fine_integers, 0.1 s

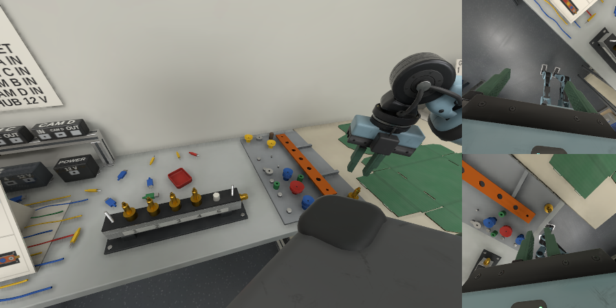R 227 -490 140, 0 1 -100, -90 -43 -1, 22. L 399 290 292, 0 0 -100, 0 -100 0, 110. Base. Head -40 40. Camera 188 -55 444, 59 -49 -64, -64 -77 0
22694,-48989,14034,-26432,16759,42,2236,39893,28994,29248,31403,28,20,11000,0,0,0,-6960,6980

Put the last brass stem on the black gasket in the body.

20818,-51855,11091,-26570,16698,52,2236,39926,29013,29142,31408,26,5,11000,3,10,-1,-6955,6982
